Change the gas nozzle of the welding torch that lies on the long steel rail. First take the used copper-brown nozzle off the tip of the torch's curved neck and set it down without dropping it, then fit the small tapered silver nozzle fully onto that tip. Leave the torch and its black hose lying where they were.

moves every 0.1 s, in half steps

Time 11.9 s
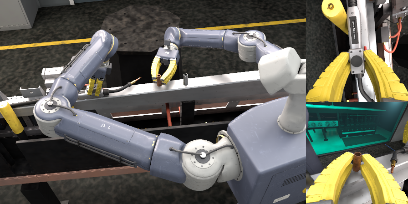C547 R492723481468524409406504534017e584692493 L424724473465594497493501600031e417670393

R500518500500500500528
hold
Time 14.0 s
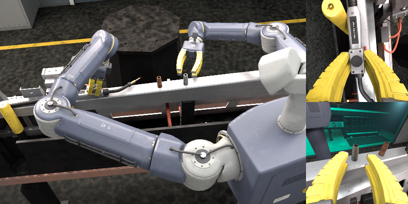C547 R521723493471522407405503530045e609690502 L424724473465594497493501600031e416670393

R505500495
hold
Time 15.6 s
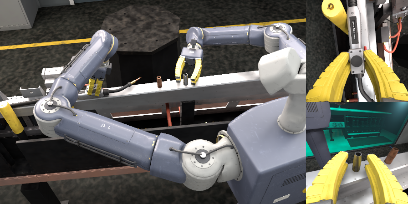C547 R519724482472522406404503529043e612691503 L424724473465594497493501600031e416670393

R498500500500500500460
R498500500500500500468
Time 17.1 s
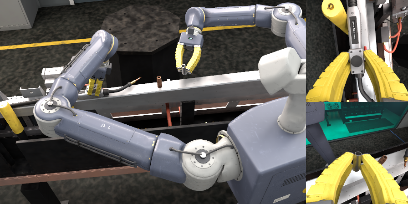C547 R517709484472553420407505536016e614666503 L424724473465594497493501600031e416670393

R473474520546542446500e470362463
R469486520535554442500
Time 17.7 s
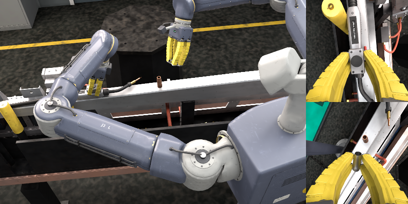C547 R507706490479590461459528587016e600634489 L424724473465594497493501600031e417670393

R464514522518580466500
R464516522516582470500
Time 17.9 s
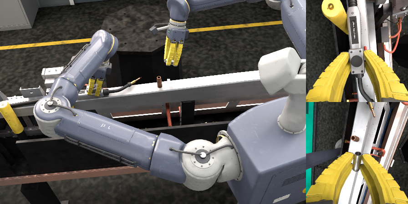C547 R503708492482595473489526596016e593628483 L424724473465594497493501600031e417670393

R464518522513584475500e444486464
R463520520508584480500e456512484
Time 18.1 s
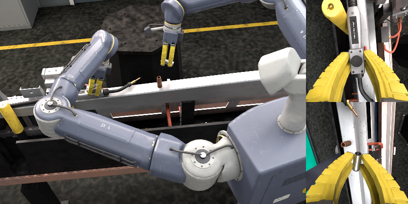C547 R500710495485597483521520596016e587626479 L424724473465594497493501600031e417670393

R465524517501586484500e465534501
R464524515494588489500e469542506
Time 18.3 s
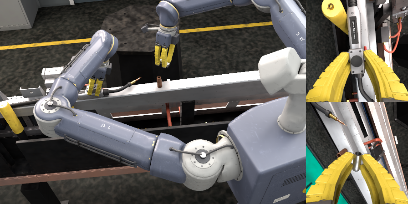C547 R496712497486598488551517584016e583630479 L424724473465594497493501600031e416670393

R466524515490588490500e471540506
R468526513488586490500e473542505
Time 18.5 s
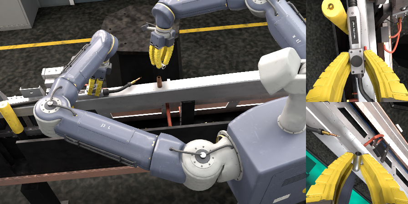C547 R492715499486598489576518562016e579634479 L424724473465594497493501600031e416670393

R471528510488586490500e475542505
R473526507488588492500e478538504
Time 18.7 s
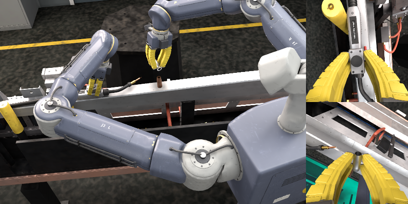C547 R489718500487598488592517535016e576639480 L424724473465594497493501600031e416670393

R475524507490588492500e480534502
R479524506490586490500e480534502
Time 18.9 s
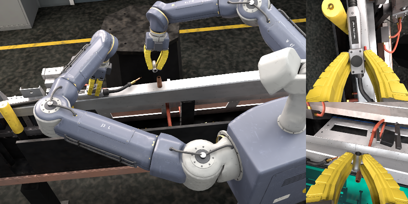C547 R486720501486598489599514502016e574642480 L424724473465594497493501600031e416670393

R480524502488586490500e482532502
R482522502488586490500e486530501
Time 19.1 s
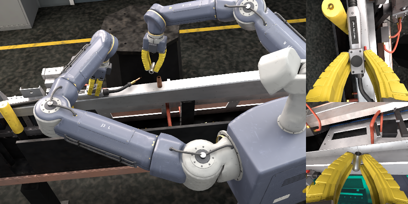C547 R484723501486598489595510471016e572646480 L424724473465594497493501600031e416670393

R484520499488586490500
R485518497490580492500e487518496
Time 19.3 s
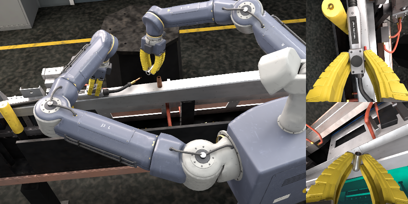C547 R483725501486598489581504442016e570649480 L424724473465594497493501600031e416670393

R482516491493554495500e487522498
R482516489498526498500e485524497
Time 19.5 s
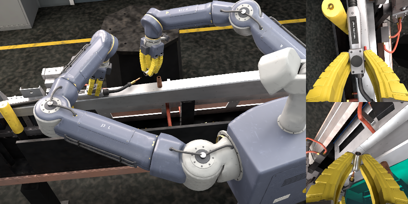C547 R481727500486598489566501425016e569651480 L424724473465594497493501600031e416670393

R486510491500510498500
hold
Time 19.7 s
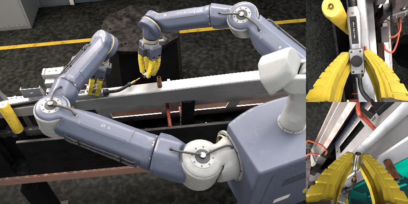C547 R479728499486598489563500423016e567653479 L424724473465594497493501600031e417670393

hold
R500500500
R498500498
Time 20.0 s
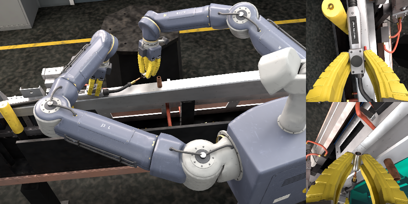C547 R479728499486598489563500422016e567653479 L424724473465594497493501600031e416670393

R493502495
R487504488
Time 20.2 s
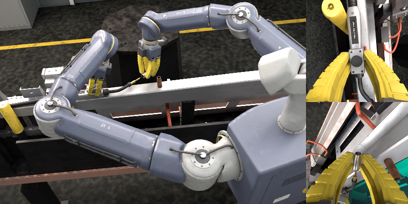C547 R479728499486598489563500422016e567653479 L424724473465594497493501600031e416670393

R480504484
R476502482
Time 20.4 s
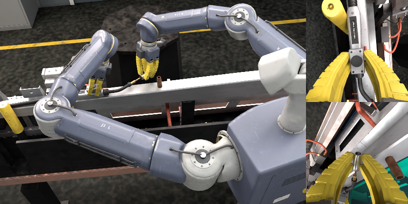C547 R477729497487598489563500423016e565654478 L424724473465594497493501600031e416670393

R476500482
R478500482
